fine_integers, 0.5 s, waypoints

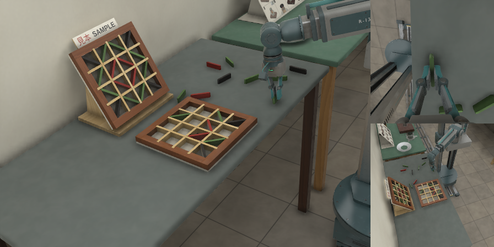R 292 -375 33, -2 10 -99, 16 -98 -11, 7. Camera 1592 309 910, -63 -54 -56, -61 79 -9
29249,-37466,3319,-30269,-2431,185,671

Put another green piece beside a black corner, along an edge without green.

39557,-39735,7778,-30571,1026,322,0
